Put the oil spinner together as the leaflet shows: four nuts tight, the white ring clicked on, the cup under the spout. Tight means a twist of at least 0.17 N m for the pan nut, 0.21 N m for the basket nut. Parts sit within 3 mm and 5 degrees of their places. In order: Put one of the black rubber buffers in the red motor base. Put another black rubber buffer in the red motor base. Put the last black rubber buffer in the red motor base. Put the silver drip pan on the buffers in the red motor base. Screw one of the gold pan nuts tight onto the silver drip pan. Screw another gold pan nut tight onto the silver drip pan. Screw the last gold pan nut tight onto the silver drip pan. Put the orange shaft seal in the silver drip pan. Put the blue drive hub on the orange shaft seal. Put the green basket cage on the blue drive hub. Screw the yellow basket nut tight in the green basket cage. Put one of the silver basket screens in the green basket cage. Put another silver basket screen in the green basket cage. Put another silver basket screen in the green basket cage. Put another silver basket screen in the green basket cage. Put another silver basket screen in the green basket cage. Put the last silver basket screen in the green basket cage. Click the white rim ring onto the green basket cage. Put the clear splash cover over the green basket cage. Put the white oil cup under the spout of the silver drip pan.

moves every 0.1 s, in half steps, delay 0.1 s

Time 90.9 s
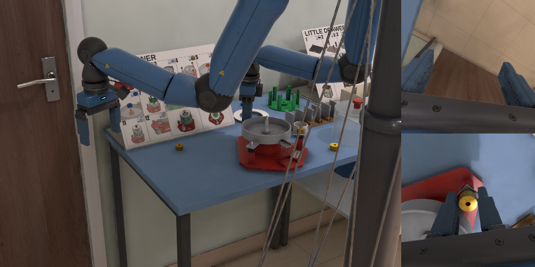C524 R537668646499600500518500598030e610612613 L432645564500600500435500424094e507605541

R500498498500450500500
R500498500500402500500
R500500500500384500500
R500500500500382500500
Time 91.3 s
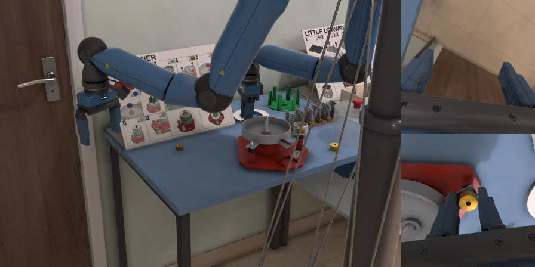C524 R537667646499600500471500596030e610612613 L432645564500600500435500424094e507605541

R500500500500382500500
R502500500500384500500
R502498500500384500500
R500498500500382500500
